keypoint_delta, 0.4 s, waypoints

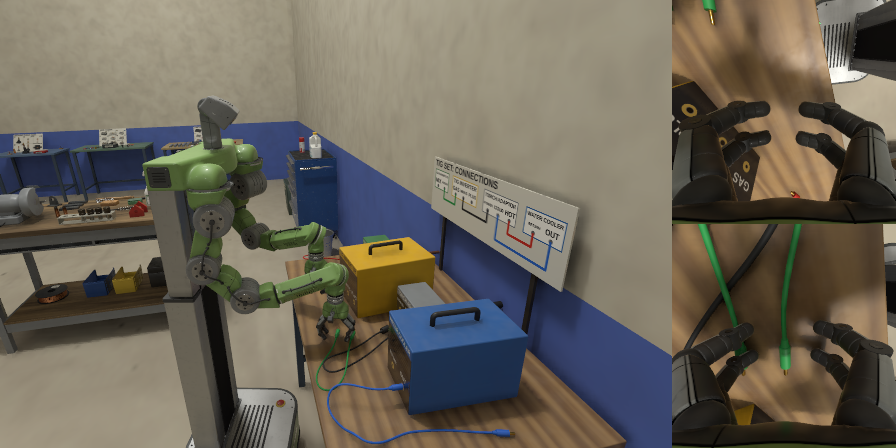R -20 860 1136, 0 100 0, -98 0 20, 63, tips 18 -40 141, 18 40 142, -18 40 142, -18 -40 142. L -93 777 1310, 0 100 0, -98 0 18, 27, tips 19 22 131, 18 -22 130, -18 -22 130, -18 22 130. Base. Camera 877, -1 35 94, 100 2 0

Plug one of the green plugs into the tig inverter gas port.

R496517501490500502513500497t500505494i500492489m500492489r500507489 L499500500i500500500m500500500r500500500 B500500500
